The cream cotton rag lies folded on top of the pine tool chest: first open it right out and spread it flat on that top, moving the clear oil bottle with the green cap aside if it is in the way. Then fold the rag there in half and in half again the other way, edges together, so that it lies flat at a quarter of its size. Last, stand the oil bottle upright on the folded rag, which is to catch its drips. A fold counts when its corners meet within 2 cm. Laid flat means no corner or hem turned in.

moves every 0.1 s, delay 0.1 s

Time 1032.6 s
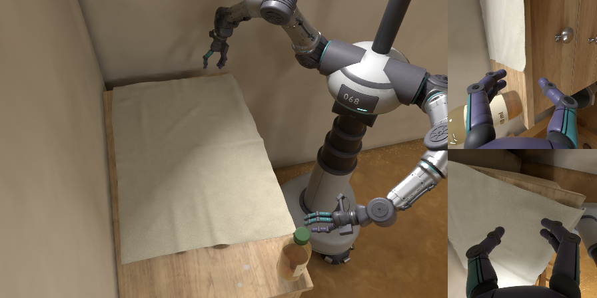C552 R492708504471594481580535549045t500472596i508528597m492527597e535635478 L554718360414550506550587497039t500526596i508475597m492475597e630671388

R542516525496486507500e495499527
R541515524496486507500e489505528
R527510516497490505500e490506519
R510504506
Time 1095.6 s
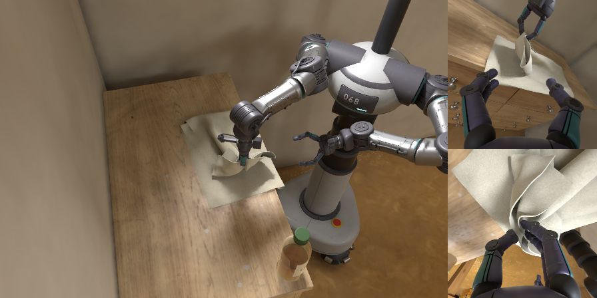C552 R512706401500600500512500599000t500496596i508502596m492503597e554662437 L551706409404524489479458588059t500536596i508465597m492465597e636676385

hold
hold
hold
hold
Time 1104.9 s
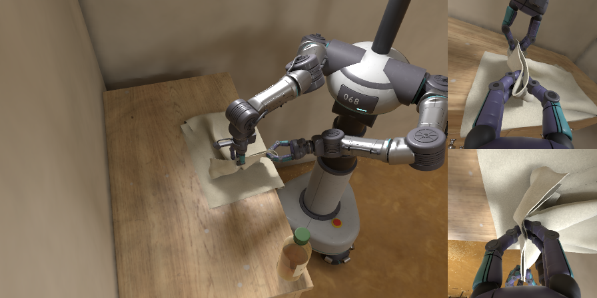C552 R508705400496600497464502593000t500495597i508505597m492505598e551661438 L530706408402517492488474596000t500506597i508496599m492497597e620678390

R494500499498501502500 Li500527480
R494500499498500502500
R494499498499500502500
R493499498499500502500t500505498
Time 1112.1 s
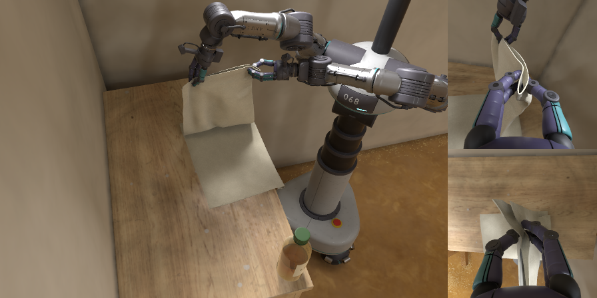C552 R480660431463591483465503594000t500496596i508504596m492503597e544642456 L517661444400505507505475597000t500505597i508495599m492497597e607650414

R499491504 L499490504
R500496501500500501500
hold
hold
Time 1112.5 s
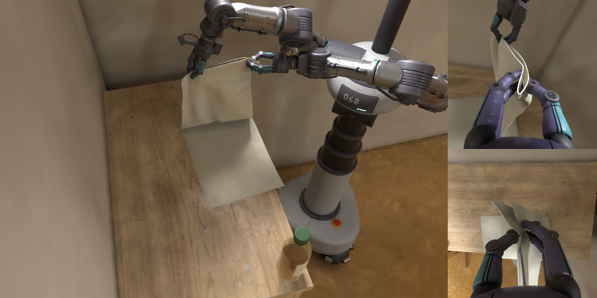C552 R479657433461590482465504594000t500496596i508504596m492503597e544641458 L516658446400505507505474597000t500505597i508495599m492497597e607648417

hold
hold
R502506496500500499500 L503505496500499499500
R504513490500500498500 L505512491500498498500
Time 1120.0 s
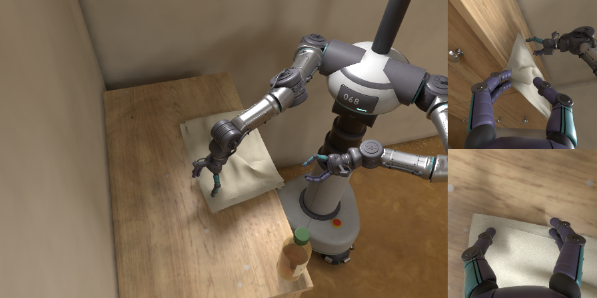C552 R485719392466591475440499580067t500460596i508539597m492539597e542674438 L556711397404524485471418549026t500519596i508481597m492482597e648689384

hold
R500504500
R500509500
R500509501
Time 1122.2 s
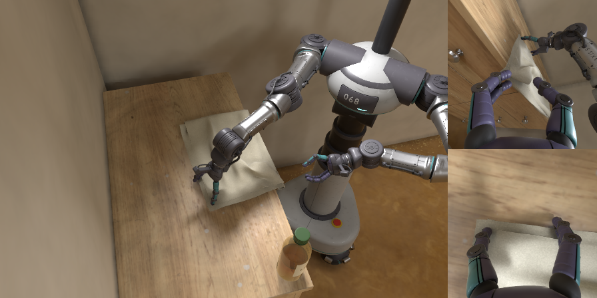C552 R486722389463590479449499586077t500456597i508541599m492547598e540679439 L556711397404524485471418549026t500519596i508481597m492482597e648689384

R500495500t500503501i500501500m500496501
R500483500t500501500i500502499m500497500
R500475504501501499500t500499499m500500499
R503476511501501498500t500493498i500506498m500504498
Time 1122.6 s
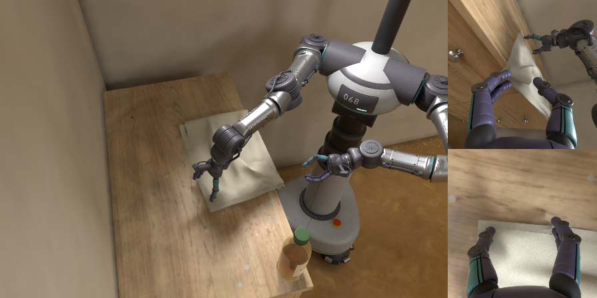C552 R486718390463591479449499586072t500459598i508541598m492543598e539678439 L556711396404524485471418549026t500519596i508481597m492482597e648689384

R505480518502502496500
R505489515e511480499
hold
Ri500501500
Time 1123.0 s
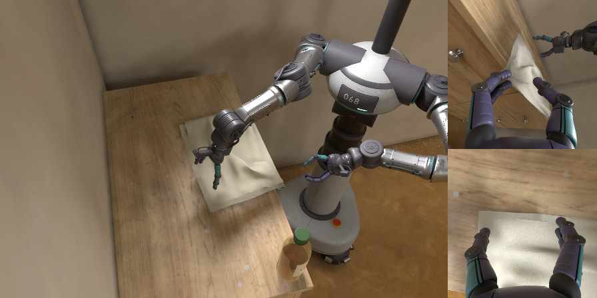C552 R487711395466592482451499587082t500453596i508546597m492547597e544669438 L556711397404524485471418549026t500519596i508481597m492482597e648689384

Rt500501500i500499500m500499500
Rt500505500i500495500m500496500 L496500504495502499500
Rt500505500m500495500 L490500509489506497500
Rt500504500i500496500m500495500 L487500512485508496500
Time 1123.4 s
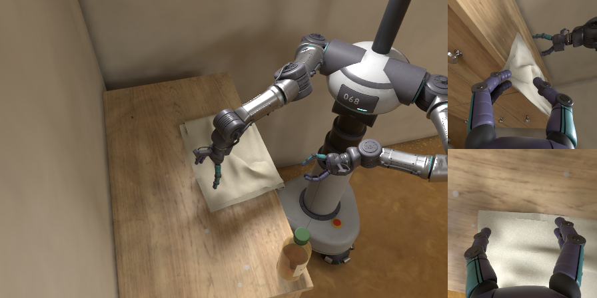C552 R487711395466592482451499587077t500455596i508543597m492544597e544668439 L554711398404525486472421554026t500519596i508481597m492482597e647688384

Rt500504501i500497501m500497501 L487499513484508496500
Rt500498500i500499500m500499500 L487499513485508496500
Rt500501500 L486500512485507496500
Rt500507501i500494501m500494501 L486500512485507496500
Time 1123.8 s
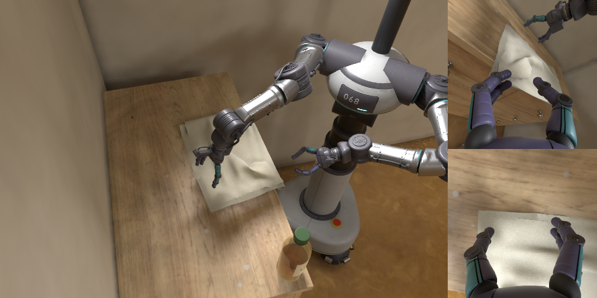C552 R487711395466592482451499587072t500457597i508540597m492540597e544668438 L548711403404528492475438574026t500519596i508481597m492482597e638683385

Rt500500499i500501500m500501500 L487500512485508496500
Rt500499499m500501499 L487500513484508496500
Ri500503499m500502499 L487500513484508495500
R503501500501495499500 L487500513485508495500
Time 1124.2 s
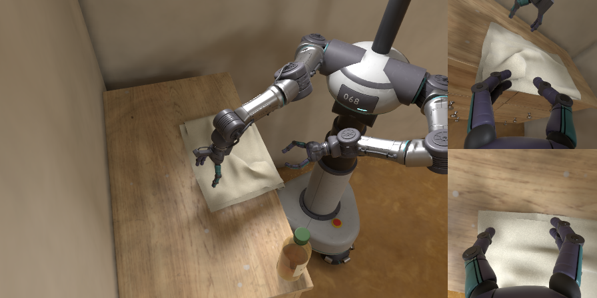C552 R487711395466592482451499587070t500459596i508540597m492540597e544668438 L542711409406532495482459589026t500519596i508481597m492482597e629677387

R507504500503488497500 L487500513485508496500
R509506500504485497500 L486500512485508496500
R509506499503485497500 L486500513485508496500
R509506499503484496500 L487499513485508496500
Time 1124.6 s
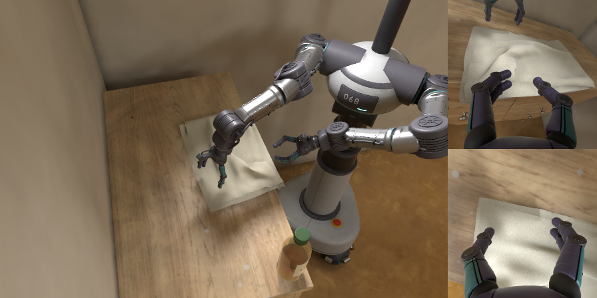C552 R490713395473594481436497577071t500459596i508541597m492540597e545668439 L536711415408538499491482598026t500519596i508481597m492482597e620669392

R509507500504484496500 L487500513485508496500
R509507500504484497500 L487500513485508496500
R508506499504485497500 L487500513485507496500
R506506499503489497500 L487504510487506496500
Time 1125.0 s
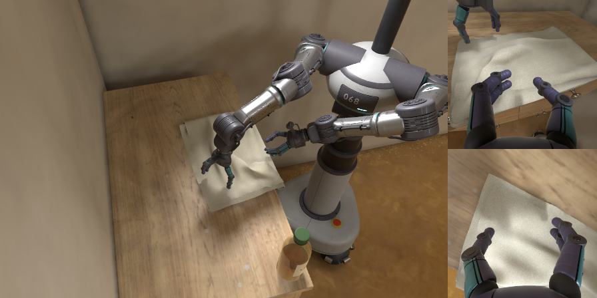C552 R494716395483597481419497559071t500459596i508541597m492540597e544668439 L530711420410544500503506600026t500519596i508481597m492482597e612662400

R504507500501493498500 L489508507490505497500
R502508500 L491514504494503499500
R501508500 L493520501
R500508500 L495520500
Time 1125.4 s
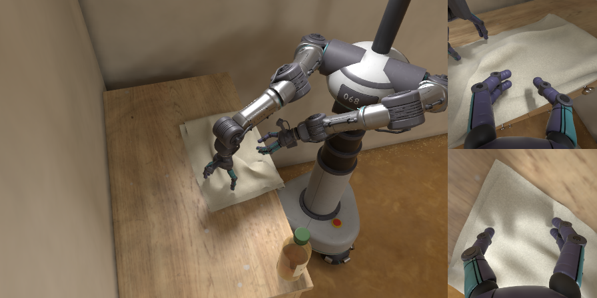C552 R496720394487597481414498551071t500459596i508541597m492540597e543669439 L525716423412547500510519598026t500519596i508481597m492482597e605662407

R500507500 L498517499500500500500
R500504500 L500511500
hold
R499501499500500501500 L500501500
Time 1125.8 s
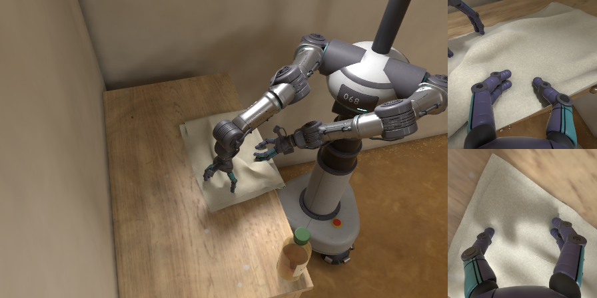C552 R496722394487597481414498552071t500459596i508541597m492540597e543671439 L524722423411546500510519598026t500519596i508481597m492482597e603669406

R497501497499500502500
R497500496498500502500
R496500496497500501500t500501500
R496500496497500501500
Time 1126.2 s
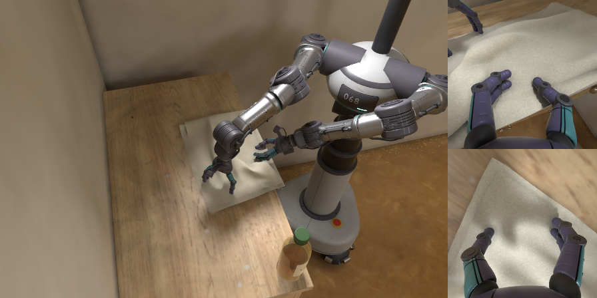C552 R495722393485597479414497552071t500458596i508541597m492540596e542672439 L524722423411547500510519598026t500519596i508481597m492482597e603669406

R496501496498500502500
R497500497
R499500498499500501500m500500501
Rt500501501
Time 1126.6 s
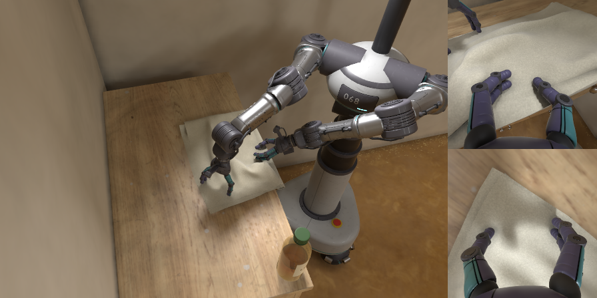C552 R493722392483596477414497552071t500459596i508541597m492540597e541673439 L524722423411547500510519598026t500519596i508481597m492482597e603669406

Lt500501500
Rm500499500
hold
L499499500
R499503499500501499500 L498494499
L494492499500500499500
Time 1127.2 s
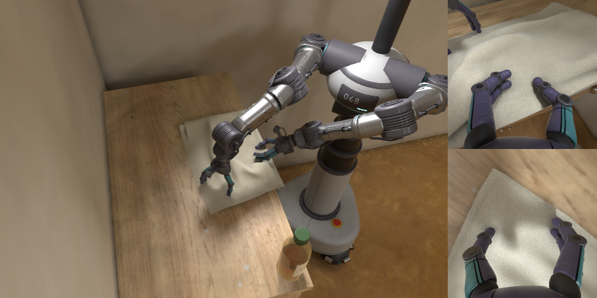C552 R493722392482596476414497552070t500459596i508541597m492541597e542672439 L524722423412547500510519598026t500519596i508481597m492482597e603668406

R500503500 L486495498
L484500497
L491505499
Rm500498500 L497507500
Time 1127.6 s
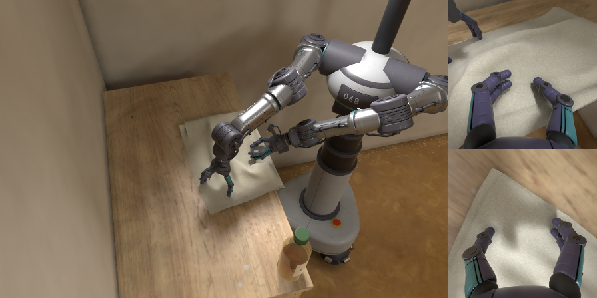C552 R493722392483596476415498552071t500459596i508541597m492541597e541673439 L519720422412547500510519598026t500519596i508481597m492482597e601668409

L499506499
L501503500t500499500
Rm500498501 L505502501
Rt500500499 L507502502
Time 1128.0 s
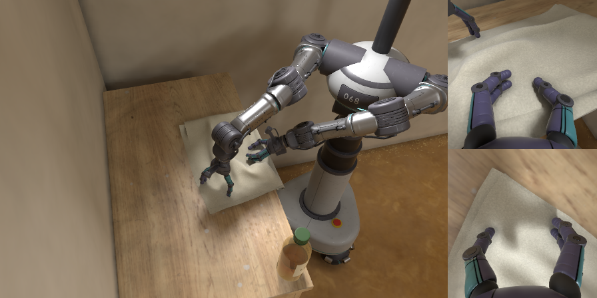C552 R493722392483596476415498552071t500459596i508541597m492541596e541673439 L519722422412547500510518598026t500519596i508481597m492482597e600670409

L509502503
L509501504t500502501
Rt500501500 L509501503
L508501503t500503501
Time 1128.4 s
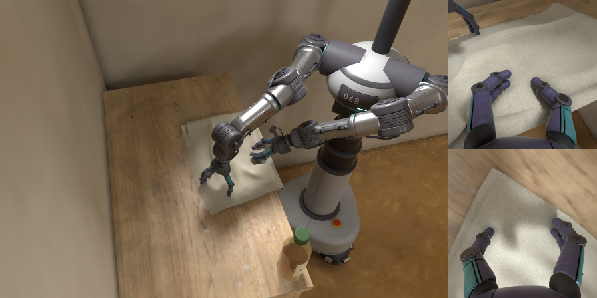C552 R493722392483596476415498552071t500459595i508541597m492541597e541673439 L522722423412547500510519598024t500517596i508481597m492480597e602669407

Rt500501501 Lt500503500m500502499
Lt500504500
Lm500503499
hold
Rm500497501 Lt500504501
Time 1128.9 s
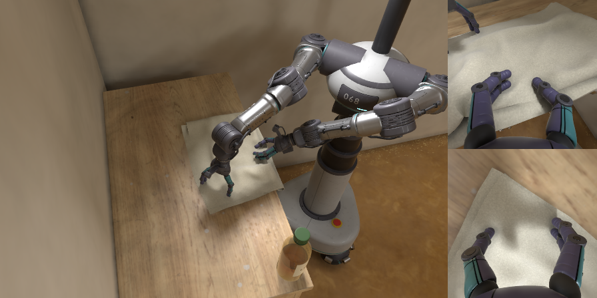C552 R493722392483596476415498552071t500459596i508541597m492541597e541673439 L524722423412547500510519598025t500518596i508481597m492481596e602668407

R500500500 L501499500t500507501i500497500m500499500
R500492499 L501492500t500512500i500494500m500494500
R499486498499499501500 L500487499t500516499i500491500m500489500
R496486496497499504500m500501500 L501487496501499500500t500513499i500489500m500488500
R493490492494498507500t500499500 L501491492502498500500i500488500m500488500
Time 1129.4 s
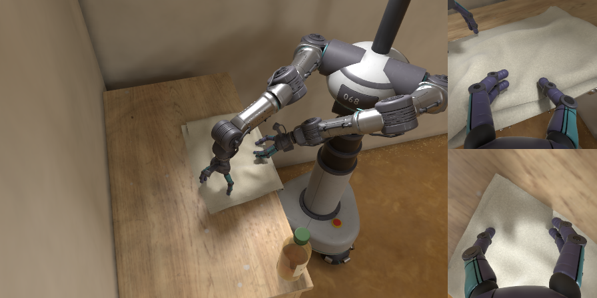C552 R493719391482595476415497552069t500460596i508541597m492538597e541672439 L524719423412547500510518598041t500529596i508476597m492477596e603665407

R491494487492497509500 L501496489502497500500t500507500i500488500m500488500
R490497485490497511500 L501498486502496500500t500507501i500489500m500489500
R488498484489496512500 L502499485503495500500
R489499484490496511500 L502500486503495501500
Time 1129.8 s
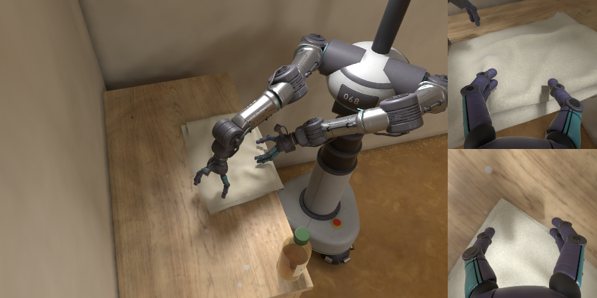C552 R489716386471589464413492549070t500459596i508541597m492540597e542671439 L524717418412548498506515599066t500540596i508462597m492462597e605664406

R490501486491497510500 L502500486503496501500t500501500
R492504489493498508500 L502499485503496500500
R496509494496498505500 L502499486502496500500
R498510498498499502500 L501500488502496500500
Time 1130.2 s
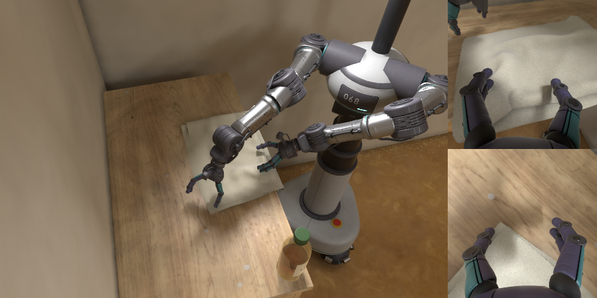C552 R484717379461578451413485547070t500459596i508541597m492540597e541675439 L525717412412547494499510599072t500542596i508459597m492459597e607665403

R500506500 L501504492502497500500
L500507496
L500509499
L500508500
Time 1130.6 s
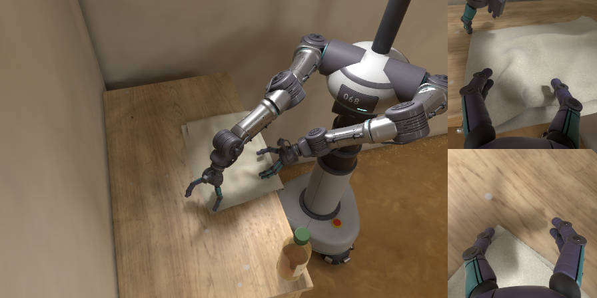C552 R484719379460576450413484546070t500459596i508541597m492540597e540676439 L525719408412547491495508600072t500542596i508459597m492458597e608667402

L500504500
hold
hold
R500504501 L501503501
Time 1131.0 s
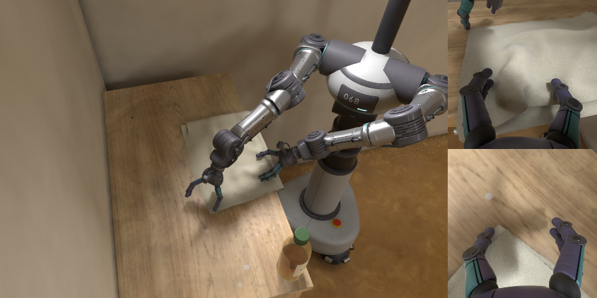C552 R484719379460577450413484546070t500459596i508541597m492540597e540676439 L525721408412547491495508600072t500542596i508459597m492458597e607669401

R499508501 L501505501
R499507501 L500504500
R500504501 L500503500
hold
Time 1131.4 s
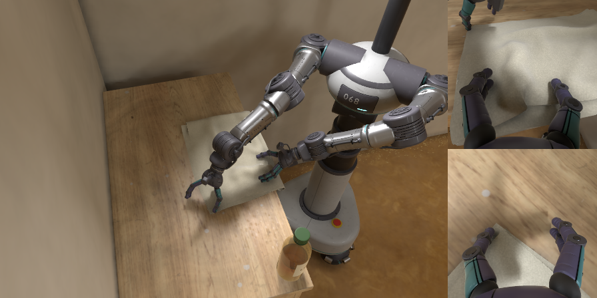C552 R484722379460576450413484546071t500459596i508541597m492540597e540677439 L526722408412547491495508600072t500543596i508459597m492459597e607670401

hold
R499503503
R499503505
R499502506t500501500
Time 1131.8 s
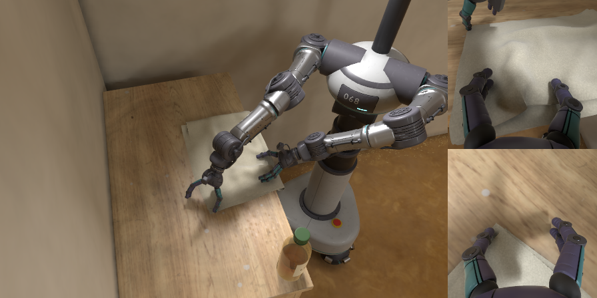C552 R484722380460576449413485546071t500458596i508541597m492540597e540677439 L526722408412547491495508600072t500542596i508459597m492459597e607670401

R499502506t500502500 Lm500499500
R499502504
hold
hold
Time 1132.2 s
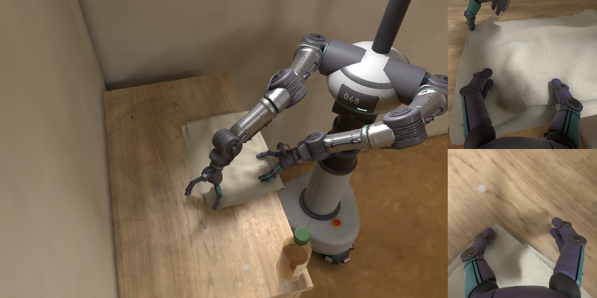C552 R483722381460576449413485546071t500458595i508541597m492540597e541674439 L526722408412547491495508600072t500542596i508459597m492458597e607670401

Rt500503501
L500502499t500504500i500496500m500496500
L500502498501499500500t500508500i500493500m500491500
Rt500504501 L500502498t500509499m500490499
L500502498m500492498
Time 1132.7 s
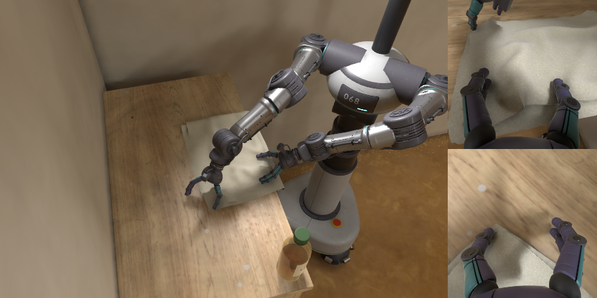C552 R484722382460576449413485546071t500458596i508541597m492540597e541674439 L526722407412547491494507600081t500546597i508453597m492454598e608671400

L500502498t500505498m500495498
Rt500504501 L500502498t500504498
hold
hold
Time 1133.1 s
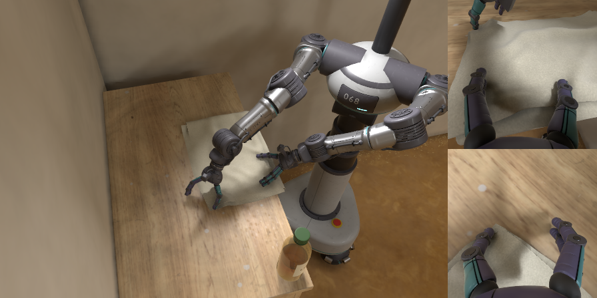C552 R484722382460576449413485546071t500458596i508541597m492540597e541674439 L526722406412547491494507600083t500551595i508452597m492450597e608671400

Rt500505501 Lt500501499m500498499
R499501501t500503501i500501500m500502499 L500501500
R499492501t500499501i500505500m500506499 L500493500m500499499
R500482503501501500500t500493501i500508500m500509500 L501484500t500500499
R503481510503503497500t500491500i500507500 L506480497t500498501m500501500
R505486518506504493500 L512481493m500502501
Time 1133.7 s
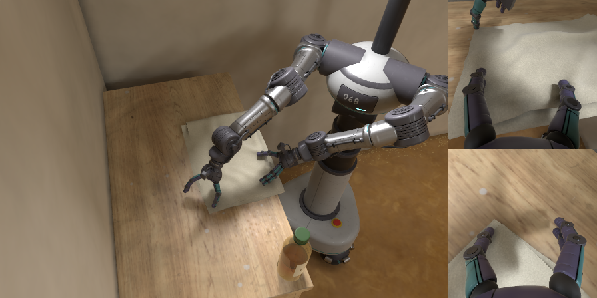C552 R483718382460577450413485547078t500457597i508546597m492546597e542672439 L526719406412547491494507600083t500552595i508452597m492449596e609668401

R507491525508506490500t500497499 L518484489
R508495530510508488500 L523487486t500499501
R509497531511509487500 L527488484
R508497531510509488500 L526489484
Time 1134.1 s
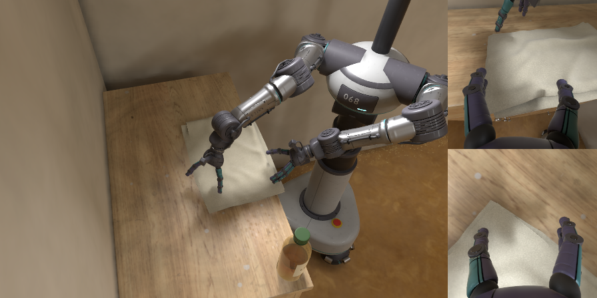C552 R486714393468587463416491553083t500450596i508549597m492549597e545664440 L533712402412547491494507600083t500550596i508452597m492451597e617661397

R507498530509508488500 L516493490
R507501527509507489500 L506498497
R505508518506504493500
R503514509503502496500
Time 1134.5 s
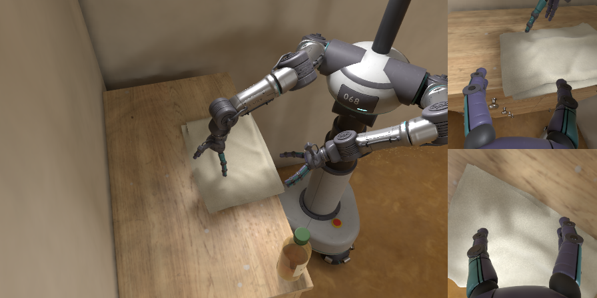C552 R490714406481596479422498562083t500450596i508549597m492549597e546660441 L541709397412547491494507600083t500549596i508452597m492451597e625659394

R501511504
hold
hold
hold
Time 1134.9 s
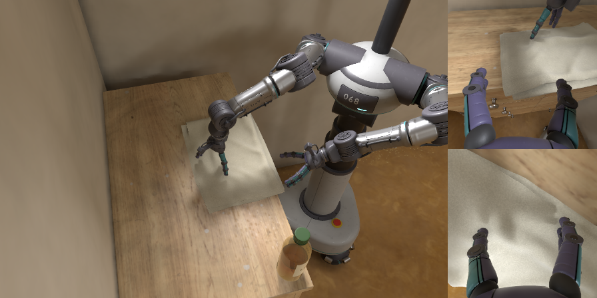C552 R491718408484597482423499564083t500450596i508549597m492549597e545662441 L541709397412547491494507600083t500549596i508452597m492451597e625659394

R500506500
R500512500
R500512500
R500508500
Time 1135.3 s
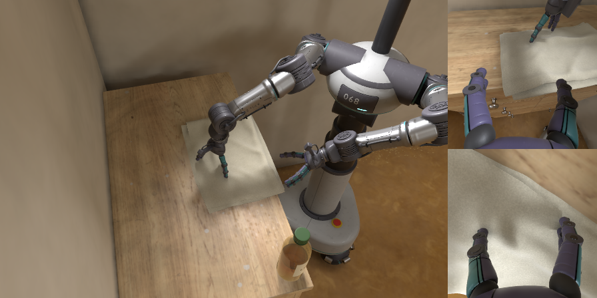C552 R490721408484597482423499564083t500450596i508549597m492549597e545663440 L541709397412547491494507600083t500549596i508452597m492451597e625659394

hold
R500502500
R495502496
R491501492m500499500
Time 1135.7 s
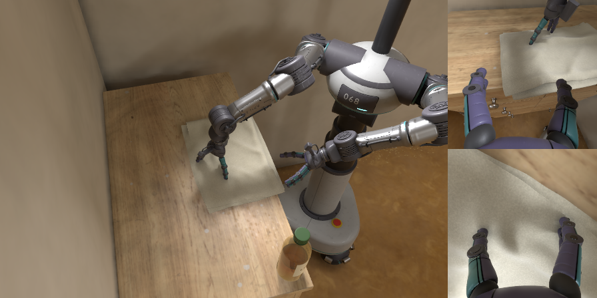C552 R490722408484597482423499564083t500450596i508549597m492550597e545664440 L541709397412547491494507600083t500549596i508452597m492451597e625659394

R488501490
R488501489
R488501489
R489501490t500501501m500497501
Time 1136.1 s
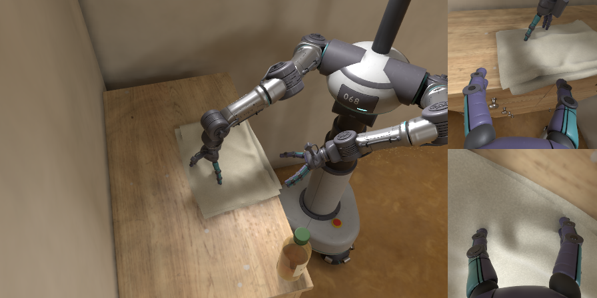C552 R485722404484597483423499564083t500449596i508549597m492551596e539669441 L541709397412547491494507600083t500549596i508452597m492451597e625659394

R493501494
R497499498t500502501
R499490500m500497501
R500481501
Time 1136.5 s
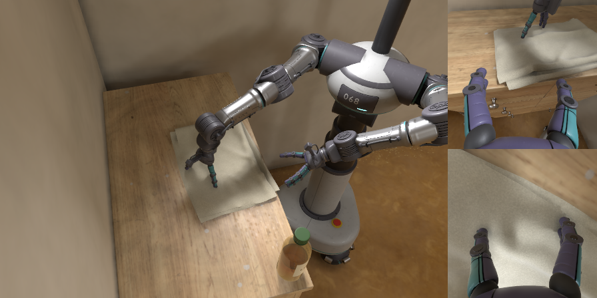C552 R483722401484597483423499564083t500450596i508549597m492549596e533675443 L541709397412547491494507600083t500549596i508452597m492451597e625659394

R503479508501497500500t500500499m500500501
R506483518503493499500t500499499m500501500
R509489529504489498500
R511493537506485497500e515468505
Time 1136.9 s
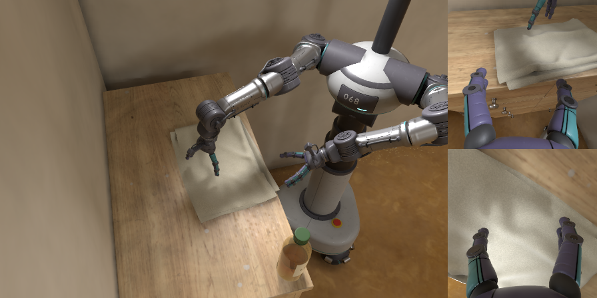C552 R485714407486598484418498558083t500451596i508549597m492549597e536667443 L541709397412547491494507600083t500549596i508452597m492451597e625659394

R512495541506484497500
R512496542506484496500m500501500
R513496542507483496500
R513496541507483497500
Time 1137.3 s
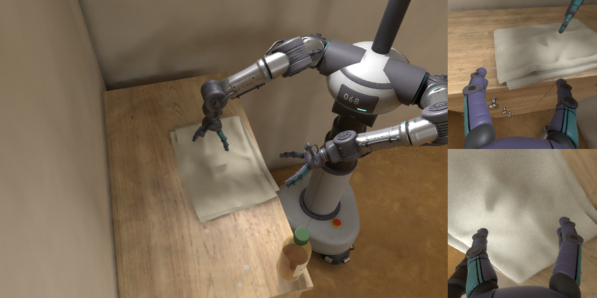C552 R490712425494599491407498536083t500450596i508549597m492549597e542654446 L541709397412547491494507600083t500549596i508452597m492451597e625659394

R512497540506484497500
R511500536506486497500
R507508525504490498500
R504514514502495499500
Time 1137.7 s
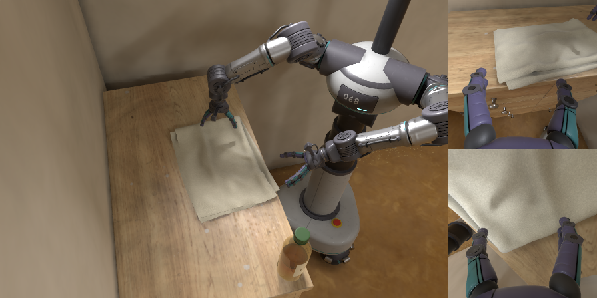C552 R495712441500600499401500514083t500450596i508549597m492550597e545646451 L541709397412547491494507600083t500549596i508452597m492451597e625659394

R502510506
hold
R500500500
hold
hold
